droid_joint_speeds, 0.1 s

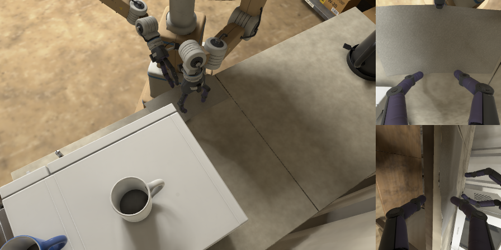R joints 7 17 -88 88 35 -18 19, 267 40 881, 63 62 -47, 33 33 88, 50, tips 0 -34 146, 0 33 147. L joints 14 -6 -21 93 -34 -107 13, 365 140 923, 12 12 -99, -76 66 -1, 63, tips 0 41 146, 0 -39 147. Torso joints 665. Camera 892 197 1837, -43 -6 -90, -24 97 5

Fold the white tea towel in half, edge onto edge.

[0.01, -0.04, 0.01, -0.08, -0.02, 0.03, 0.03, 0.60, 0.000, 0.000, 0.000, 0.000, 0.000, 0.000, -0.03, 0.05, -0.08, 0.05, -0.01, 0.06, 0.05, 0.50, 0.000, 0.000, 0.000, 0.000, 0.000, 0.000, 0.000]
